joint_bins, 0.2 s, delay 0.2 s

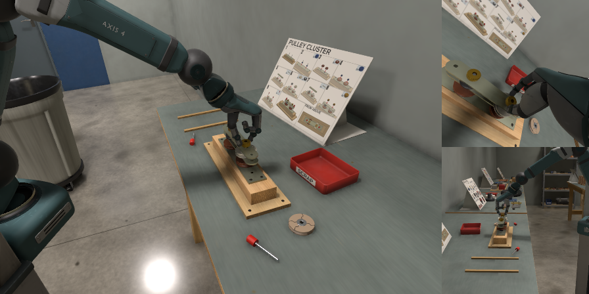R joints 64 19 106 18 0, 326 -507 135, 0 0 -100, 44 -90 0, 9, tips 9 29 125, 21 62 125, 7 45 69. Torso joints 580. Base. Camera -323 -593 505, 84 20 -51, 19 -98 -7

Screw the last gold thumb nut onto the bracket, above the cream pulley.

128 128 128 128 128 42 128 125 128 130 131 128 128 128 128 128 128 128 128
